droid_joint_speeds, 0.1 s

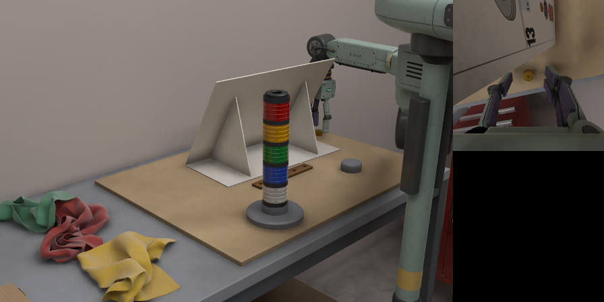R joints 54 95 -88 72 -86 93 -70, 817 -192 47, 0 0 -100, 100 -3 0, 61. Torso joints 582. Base. Camera -564 902 613, 82 -45 -35, -49 -87 -2

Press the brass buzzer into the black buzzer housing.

[-0.01, -0.03, -0.03, -0.02, -0.02, -0.03, -0.01, 0.74, 0.000, 0.000, 0.000, 0.00]
